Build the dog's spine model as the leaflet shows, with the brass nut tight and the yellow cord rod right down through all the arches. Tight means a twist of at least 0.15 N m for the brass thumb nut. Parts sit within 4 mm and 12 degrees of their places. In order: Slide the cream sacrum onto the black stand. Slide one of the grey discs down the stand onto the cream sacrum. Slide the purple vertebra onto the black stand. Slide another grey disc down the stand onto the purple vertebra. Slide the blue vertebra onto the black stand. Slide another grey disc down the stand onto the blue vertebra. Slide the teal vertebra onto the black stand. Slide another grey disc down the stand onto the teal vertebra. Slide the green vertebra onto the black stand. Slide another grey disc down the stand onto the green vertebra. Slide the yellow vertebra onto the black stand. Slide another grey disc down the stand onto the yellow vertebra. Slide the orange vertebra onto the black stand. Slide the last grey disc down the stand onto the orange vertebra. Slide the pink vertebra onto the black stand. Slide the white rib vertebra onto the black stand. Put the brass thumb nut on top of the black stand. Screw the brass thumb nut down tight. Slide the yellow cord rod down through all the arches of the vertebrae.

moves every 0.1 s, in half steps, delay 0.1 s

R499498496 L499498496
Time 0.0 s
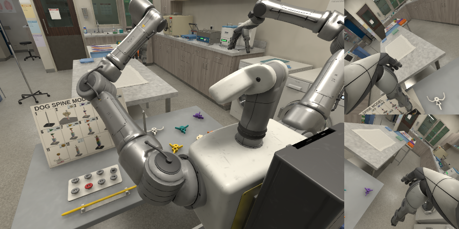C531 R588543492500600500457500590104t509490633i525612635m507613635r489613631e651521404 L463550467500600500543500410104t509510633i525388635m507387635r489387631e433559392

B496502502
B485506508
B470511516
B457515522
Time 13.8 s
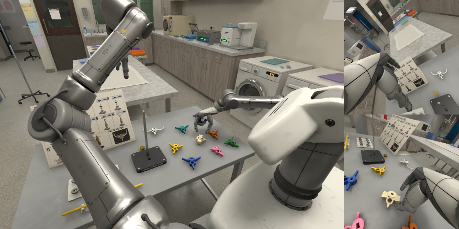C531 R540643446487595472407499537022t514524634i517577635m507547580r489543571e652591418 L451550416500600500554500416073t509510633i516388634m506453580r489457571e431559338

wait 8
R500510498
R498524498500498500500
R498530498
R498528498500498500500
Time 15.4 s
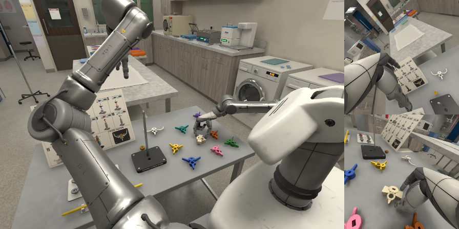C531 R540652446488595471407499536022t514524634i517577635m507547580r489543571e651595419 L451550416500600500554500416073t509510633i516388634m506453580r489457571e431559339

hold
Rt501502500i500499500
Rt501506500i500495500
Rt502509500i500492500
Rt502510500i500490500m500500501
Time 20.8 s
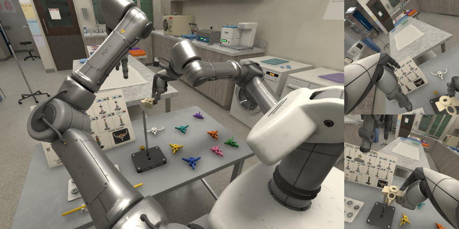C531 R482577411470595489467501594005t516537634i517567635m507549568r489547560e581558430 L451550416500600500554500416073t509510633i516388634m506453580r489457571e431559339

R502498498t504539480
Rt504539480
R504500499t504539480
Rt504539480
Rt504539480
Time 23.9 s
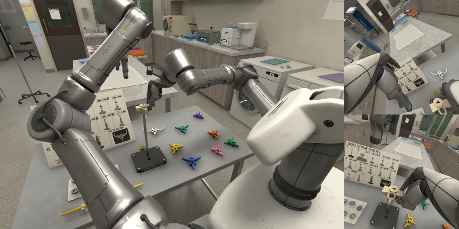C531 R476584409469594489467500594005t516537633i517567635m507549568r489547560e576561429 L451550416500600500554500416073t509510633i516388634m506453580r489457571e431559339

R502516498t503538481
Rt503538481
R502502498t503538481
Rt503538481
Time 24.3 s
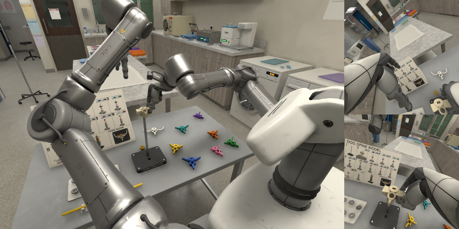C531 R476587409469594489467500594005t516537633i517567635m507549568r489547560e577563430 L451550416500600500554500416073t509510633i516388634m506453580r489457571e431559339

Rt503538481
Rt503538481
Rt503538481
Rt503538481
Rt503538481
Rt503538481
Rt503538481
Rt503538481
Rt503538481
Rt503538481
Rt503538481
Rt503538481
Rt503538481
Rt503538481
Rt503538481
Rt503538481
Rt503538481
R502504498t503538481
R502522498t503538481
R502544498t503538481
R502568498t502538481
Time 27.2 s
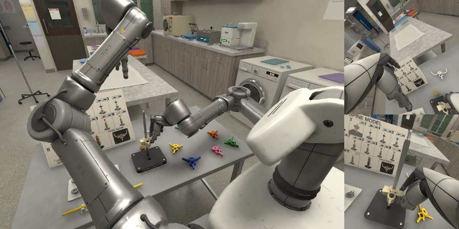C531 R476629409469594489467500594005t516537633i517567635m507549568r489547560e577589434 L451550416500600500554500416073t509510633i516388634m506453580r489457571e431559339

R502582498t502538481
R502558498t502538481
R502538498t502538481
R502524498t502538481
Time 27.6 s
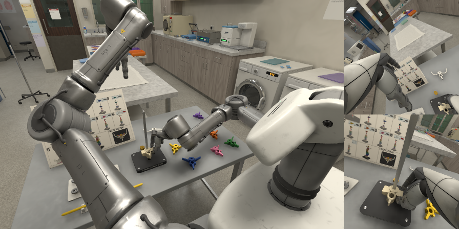C531 R476645409469594489467500594005t516537633i517567635m507549568r489547560e578600434 L451550416500600500554500416073t509510633i516388634m506453580r489457571e431559339

R502514500t501524491i505474489
Rt500504499i501495499
Rt500500499i500501500
Rt500500499
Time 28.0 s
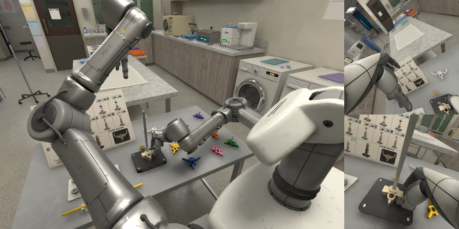C531 R476648408469594489467500594007t516535634i517568635m507549568r489547560e578603433 L451550416500600500554500416073t509510633i516388634m506453580r489457571e431559339

Ri500500499
Rt500499500i500500499
Rt499497500i500503500
Rt498491500i500508500m500500502r500498504
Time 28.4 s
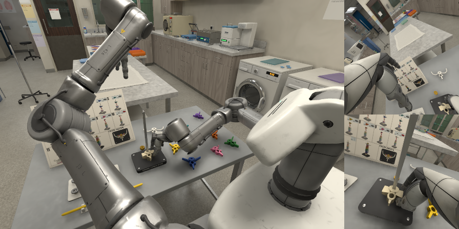C531 R476648409469594489467500594011t516533633i517570635m507549568r489547560e578603433 L451550416500600500554500416073t509510633i516388634m506453580r489457571e431559339

R500498498t499491501i500508501m500498508r500499505
Rt499495501i500504501m500499509r500499506
Ri500499500m500499508r500499506
Ri500498500m500500505r500499505
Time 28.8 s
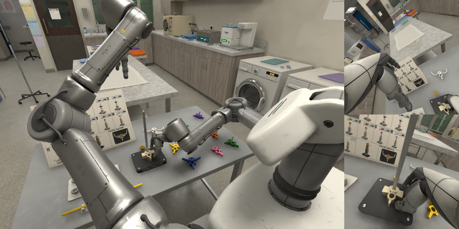C531 R476648409469594489467500594021t514525634i517578636m507547576r489545566e578603433 L451550416500600500554500416073t509510633i516388634m506453580r489457571e431559339

Rr500499504
hold
hold
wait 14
Le497492494
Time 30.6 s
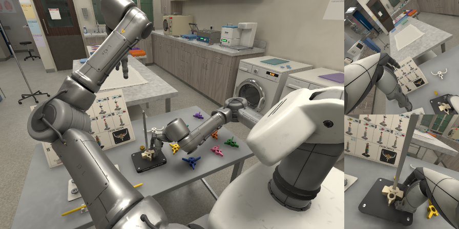C531 R476648409469594489467500594020t514525634i517576636m507547580r489544571e578603433 L451550416500600500554500416073t509510633i516388634m506453580r489457571e431559339

Le490470473
Le485448454
R502498498 Le488440449
Le494438450
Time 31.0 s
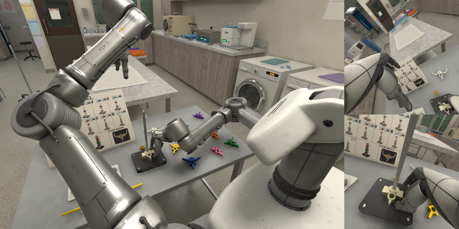C531 R476648409469594489467500594020t514525634i517576636m507547580r489544571e578603433 L451550416500600499554500416073t509510633i516388634m506453580r489457571e429549331

Le502438451
Le509438454
Le513438457
Le516444463
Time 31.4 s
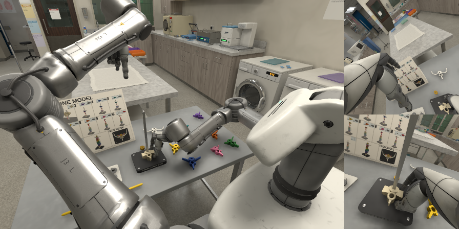C531 R476648409469594489467500594020t514525634i517576636m507547580r489544571e578603433 L451550416500600499554499416073t509510633i516388634m506453580r489457571e431536320

hold
hold
hold
hold
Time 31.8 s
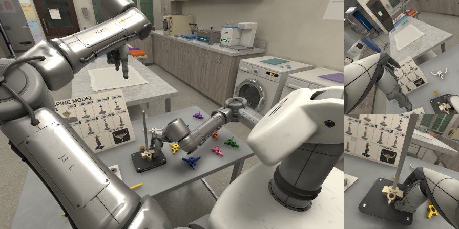C531 R476648409469594489467500594020t514525634i517576636m507547580r489544571e578603433 L450550416500600500554500416073t509510633i516388634m506453580r489457571e432532317

hold
hold
hold
hold
R517490503 L498520490502500498500t500497501i500503501
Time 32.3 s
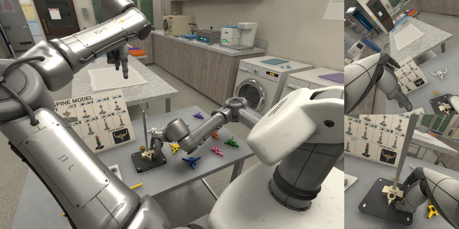C531 R476648409469594489467500594020t514525634i517576636m507547580r489544571e578603433 L451550416500600500554500416073t509510633i516388634m506453580r489457571e432532317

R536480510 L495542479503502493500t501494501i500509502e470520474
R558474521 L489570467507502491500t502491500i500512501e450534455
R574474531500498500500t500502500i499497500 L485590458508502489500t502490500i500512500
R580480556500490498500t501505500i500494500e612468506 L482608450508502485500t502491500i500510500
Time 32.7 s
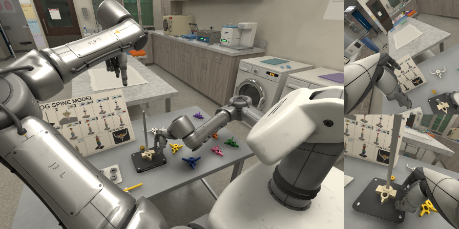C531 R482645411469594489467500594020t514525634i517576636m507547580r489544571e585600435 L449558413504600502554500416062t510503634i516397636m506453580r489457571e426536312

R576486583501484496500t501505500e619464499 L482618448507502483500t502491500i500510500
R571488600503480493500t500501500i500498500e616462492 L482622448509502482500t502490500i500510500e467542461
R566490607505478493500t501509498i501490497m499500499r500500499e605464485 L481620446509504482500t502489500i500510500e451570423
R566492609505478495500t500501500i500499500m499500501r501500500e592466481 L481620442511504482500t502489500i500510500e453584420
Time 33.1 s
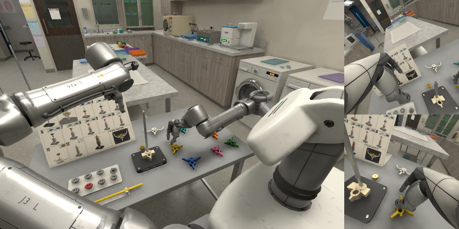C531 R500641430474596487455500589013t515530634i517570636m507547580r489544571e615591434 L446586402515598509553500415040t512489634i516413636m506453580r489457571e411552292

R564492607505478495500t500502499i500497499e578468480 L477624445509502482500t502490500i500505500e464580425
R564488607505478495500t499498501i499504501m500500501r500500501e562466480 L479622447509502482500t502492500i500505500e474568425
R564490607505480495500e550472482 L481624446509504482500t499500500i500506499
R563490605505480495500e538470484 L481622446509504482500t500487498i502520496m500500498r500499498
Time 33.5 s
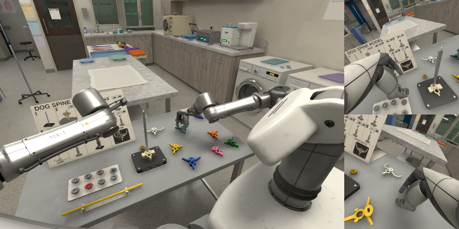C531 R512640450479597486443499582008t516532634i517567635m506547580r490544571e627586431 L442608392526595515551500414025t514478634i517420636m506453580r489457571e406564279

R563492605505478495500 L479622447509502482500t500501500i500501500m501500500r500499500
R564490609505478495500 L476620441509502482500t500499500i499495501m500500501r500500501
R566490607505478495500 L478612437510502484500
R563490601507478495500 L481582444508502489500
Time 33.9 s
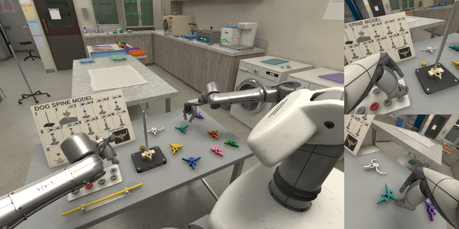C531 R525639473485598486430499572010t515532634i516569635m507547580r489544572e633580428 L439634381538590521549500413019t514475634i517426635m507453580r489456571e404577263

R558492594507480493500 L487548459505502491500
R555494590505482493500 L495520479
R555496590505482495500 L499506492
R552510585505480495500
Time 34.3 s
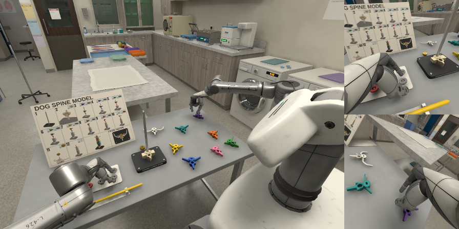C531 R537637495490599488420500561010t515532634i516569635m507547580r489544572e630580429 L436646372544587524548500412021t514475634i517423635m507453580r489456572e405582253

R546526576505480495500
R533532555505486495500
R521528533506492497500
R510514515504496497500
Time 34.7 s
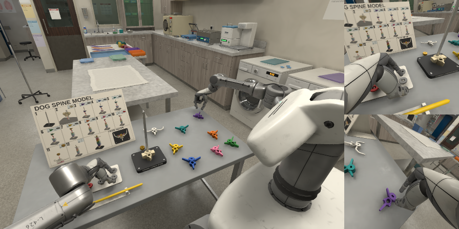C531 R547642511494599489413500550010t515532634i516569635m507547580r489544572e621586433 L436646372544587524548500412021t514475634i517423635m507453580r489456572e405582253

R504504501
hold
R502498498502500500500
hold
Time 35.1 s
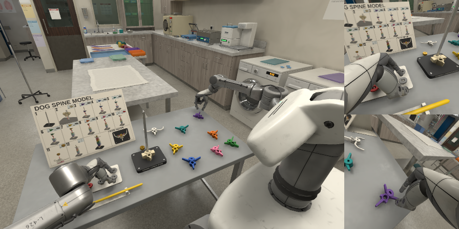C531 R548644513495599490412501548010t515532634i516569635m507547580r489544572e619588433 L436646372544587524548500412021t514475634i517423635m507453580r489456572e405582253

hold
hold
L500498498
R500498498
hold
L502498498
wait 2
L499506506
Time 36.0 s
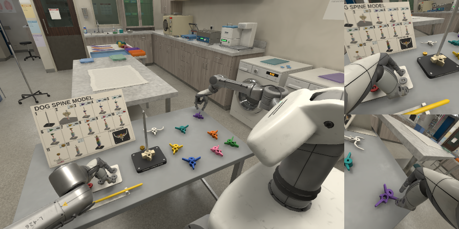C531 R548644513495599491412500548010t515532634i516569635m507547580r489544572e619588433 L436646372544587524548500412021t514475634i517423635m507453580r489456572e405582253

L496512513
L495518517500502500500
L494522515
L497522509
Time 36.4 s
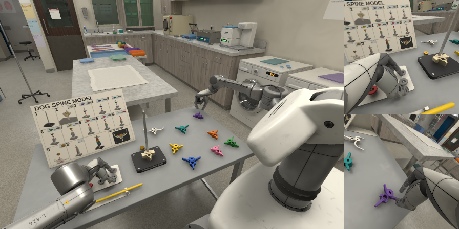C531 R548644513495599491412500548010t515532634i516569635m507547580r489544572e619588433 L435649375544587523547500412021t514475634i517423635m507453580r489456572e404584256

L498518500
hold
L502502498
hold
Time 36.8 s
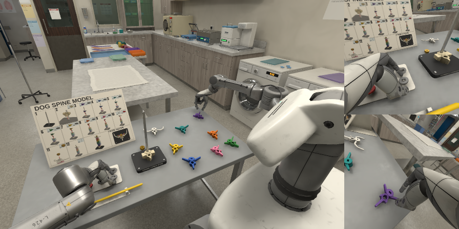C531 R548644513495599491412500548010t515532634i516569635m507547580r489544572e619588433 L434653376544587524547500412021t514475634i517423635m507453580r489456572e404587257

Lt500499500i500501500
Lt501496500i500505500
Lt501492500i500508500
Lt501490500i500510500
Lt500499500i500502500r500500499
Lt500499500i500503499m500500497r500500498
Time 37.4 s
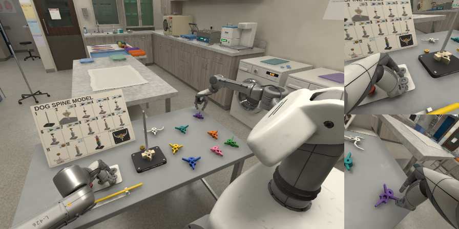C531 R548644513495599491412500548010t515532634i516569635m507547580r489544572e619588433 L434653376544587524547500412010t515468634i517431636m507453580r489456572e404587257

Lt500497499i500505498r500500497
Lt500495499i500504499m500500497r500500497
Lt500496499m500500497r500499497
L502488498
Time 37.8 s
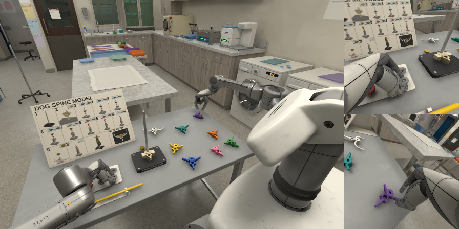C531 R548644513495599491412500548010t515532634i516569635m507547580r489544572e619588433 L434653376544587524547500412010t515468634i516432635m507453577r489456569e404587257

L502476498e501480504
L502472498
L500474500
L500486498
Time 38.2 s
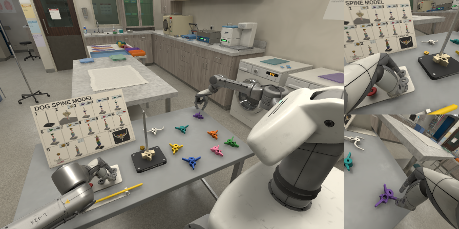C531 R548644513495599491412500548010t515532634i516569635m507547580r489544572e619588433 L435648376544587524547500412010t516468634i516432635m507453575r489455567e404583257

L500492498
hold
hold
L502480500
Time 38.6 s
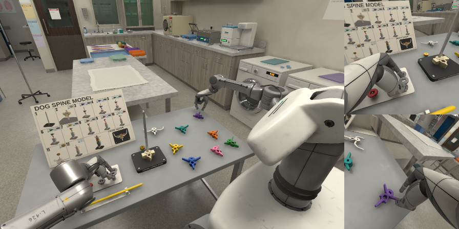C531 R548644513495599491412500548010t515532634i516569635m507547580r489544572e619588433 L434647376544587524547500412010t516468634i516432635m507453575r489455567e404582257

L504458501
R502496498 L511430506
L518410513
L523400519502500502500
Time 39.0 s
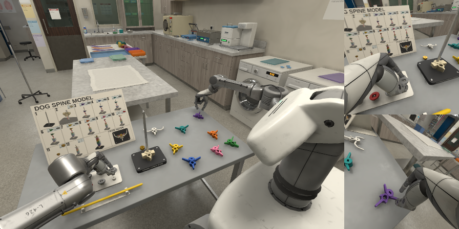C531 R548644513495599491412500548010t515532634i516569635m507547580r489544572e619588433 L435639377544586524547500412010t516468634i516432635m507453575r489455567e405578256

L526396520
L526398520e503458522
L526396520e504458528
L526398520e505460530
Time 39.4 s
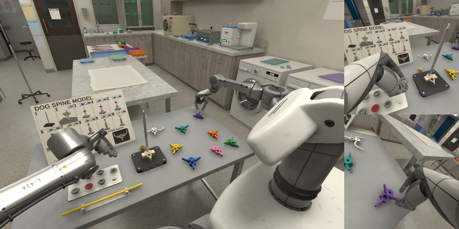C531 R548644513495599491412500548010t515532634i516569635m507547580r489544572e619588433 L440618381544586525547501412010t516468634i516432635m507453575r489455567e406569259

L526398520e505464532
L526396520502498502500e507462533
L526398522
L533408531
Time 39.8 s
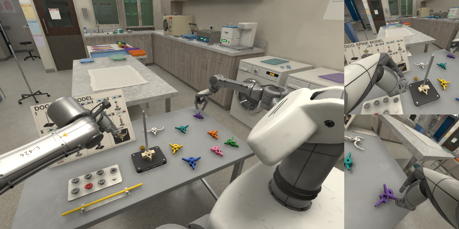C531 R548644513495599491412500548010t515532634i516569635m507547580r489544572e619588433 L445596386543587525548502412010t516468634i516432635m507453575r489455567e407561265

L543424544
L556456558t499496499
L563484565502500500500t499496499
L551502555t499496499e508496578
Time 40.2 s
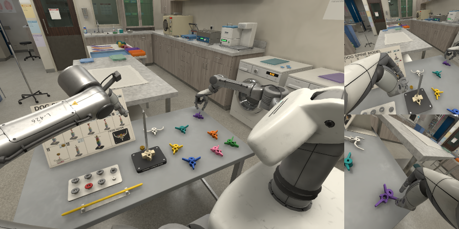C531 R548644513495599491412500548010t515532634i516569635m507547580r489544572e619588433 L456581397543587525548502412009t516468634i516432635m507453575r489455567e409555283

L534504537t499497499
L519502515t499497499
L506498501502498502500t499496499
L499498496t499496500
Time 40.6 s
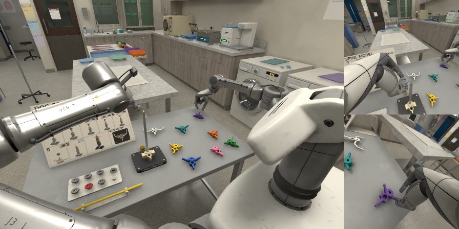C531 R548644513495599491412500548010t515532634i516569635m507547580r489544572e619588433 L462582404543587526548503412010t515468634i516432635m507453575r489455567e410554290

L499498496502500500500t499496500
Lt499496499
Lt499496499
Lt499496499
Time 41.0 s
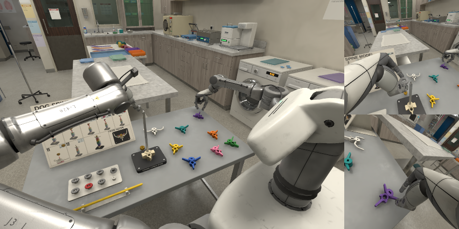C531 R548644513495599491412500548010t515532634i516569635m507547580r489544572e619588433 L462582404543586527548504413010t515468634i516432635m507453575r489455567e410554290

Lt499496499
L499500496t499496499
Lt499496499
L497498496t499496499
Lt499496499
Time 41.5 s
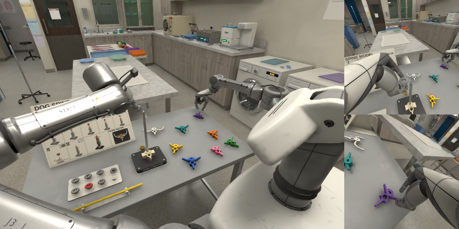C531 R548644513495599491412500548010t515532634i516569635m507547580r489544572e619588433 L462582404543586527548504413010t515468634i516432635m507453575r489455567e410554290

Lt499496499
Lt499496499
L508500501t499496499
L524502508500498500500t499496499
L530508511t499496499
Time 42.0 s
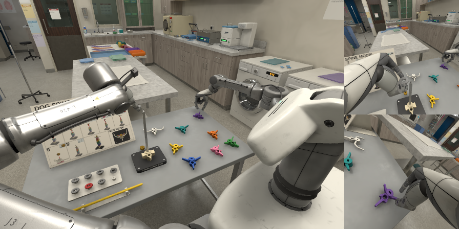C531 R548644513495599491412500548010t515532634i516569635m507547580r489544572e619588433 L464582405542586527549504413009t515468634i516432635m507453575r489455567e410554292

L526512510t499496499
L515516506t499496499
L506520501500498498500t499496499
L502522498t499496499
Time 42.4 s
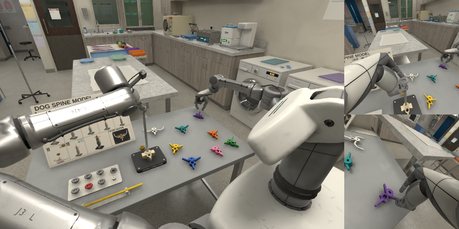C531 R548644513495599491412500548010t515532634i516569635m507547580r489544572e619588433 L468585407542586527549503413009t515468634i516432635m507453575r489455567e410556296

L499524496t499497499
L499522496t499497499
L500520498
L500514498t500502501i500498501m500500505r500501505
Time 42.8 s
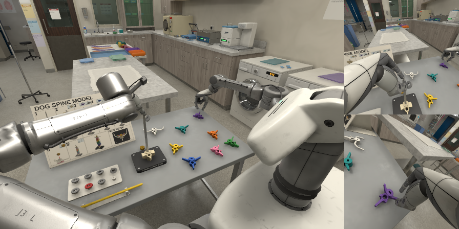C531 R548644513495599491412500548010t515532634i516569635m507547580r489544572e619588433 L468590407543586527550503413005t516465633i517434635m507453575r489455567e409558296

Lt500499501i500501501
Lt500498501
Lt500497499i500503499r499500500
Lt500496499i500504499m500500498r500500497
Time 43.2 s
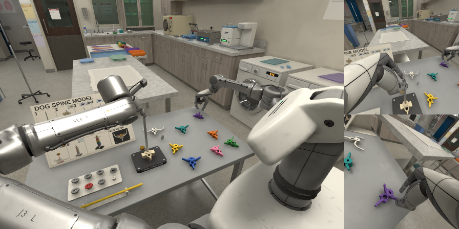C531 R548644513495599491412500548010t515532634i516569635m507547580r489544572e619588433 L468591407543586527550503413004t516464634i517435636m507453580r489456571e409559296

Lt500499500i500501500m500500501r500501500
Lt500498500i500502500m500500499r500500499
Lm500500498r500499498
Lt500501500i500499500m500500501r500500501
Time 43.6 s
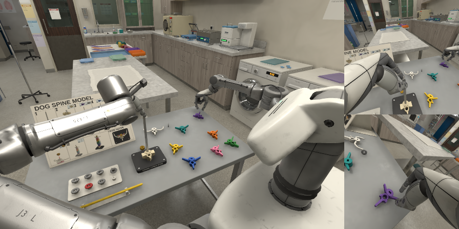C531 R548644513495599491412500548010t515532634i516569635m507547580r489544572e619588433 L468591407543586527550503413000t517462634i517438635m507453579r489457570e409559296

Lt500502501i500498501
hold
hold
hold
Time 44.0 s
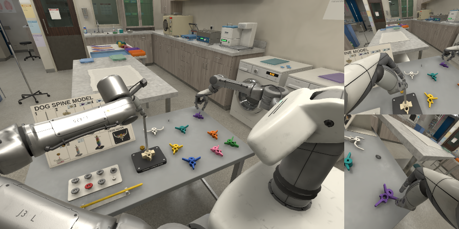C531 R548644513495599491412500548010t515532634i516569635m507547580r489544572e619588433 L468591407543586527550503413003t516463635i517436636m507453581r489457571e409559296

hold
hold
hold
hold
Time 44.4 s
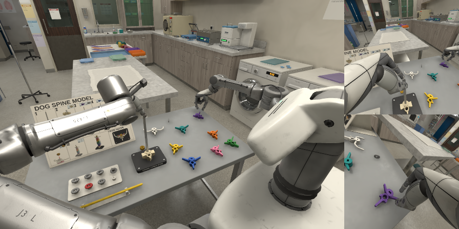C531 R548644513495599491412500548010t515532634i516569635m507547580r489544572e619588433 L468591407543586527550503413003t516463635i517436636m507453581r489457571e409559296

hold
hold
hold
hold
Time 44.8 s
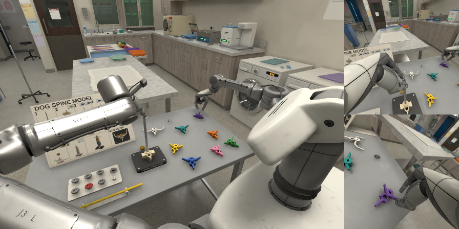C531 R548644513495599491412500548010t515532634i516569635m507547580r489544572e619588433 L468591407543586527550503413003t516463635i517436636m507453581r489457571e409559296

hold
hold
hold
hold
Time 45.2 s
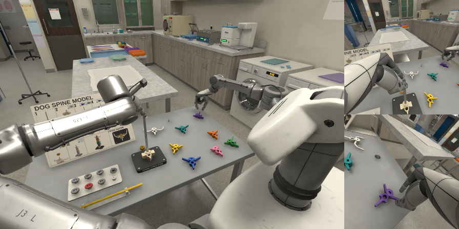C531 R548644513495599491412500548010t515532634i516569635m507547580r489544572e619588433 L468591407543586527550503413003t516463635i517436636m507453581r489457571e409559296

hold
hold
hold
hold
